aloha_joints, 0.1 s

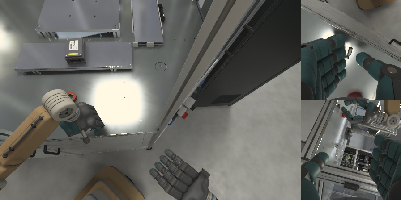R joints 15 12 65 98 -89 -114, 474 -57 134, 1 100 -8, -24 9 97, 95, tips 0 -62 181, 43 58 184, 14 58 184, -14 58 184, -43 58 184. L joints 1 15 112 16 -112 -9, 373 309 54, -1 0 -100, -96 27 1, 22, tips 0 25 180, 43 -22 183, 14 -22 183, -14 -22 183, -43 -22 183. Torso joints 725. Camera 399 15 745, 36 21 -91, 64 -77 8
[0.014, 0.261, 1.956, 0.280, -1.957, -0.165, 0.14, 0.000, 0.025, 0.180, 0.043, -0.022, 0.183, 0.014, -0.022, 0.183, -0.014, -0.022, 0.183, -0.043, -0.022, 0.183, 0.269, 0.213, 1.137, 1.706, -1.559, -1.988, 0.61, 0.000, -0.062, 0.181, 0.043, 0.058, 0.184, 0.014, 0.058, 0.184, -0.014, 0.058, 0.184, -0.043, 0.058, 0.184, 0.725]

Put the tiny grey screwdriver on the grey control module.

[0.018, 0.249, 1.919, 0.258, -1.935, -0.347, 0.14, 0.000, 0.026, 0.180, 0.043, -0.023, 0.183, 0.014, -0.023, 0.183, -0.014, -0.023, 0.183, -0.043, -0.023, 0.183, 0.270, 0.213, 1.135, 1.707, -1.559, -1.989, 0.61, 0.000, -0.062, 0.181, 0.043, 0.059, 0.184, 0.014, 0.059, 0.184, -0.014, 0.059, 0.184, -0.043, 0.059, 0.184, 0.725]
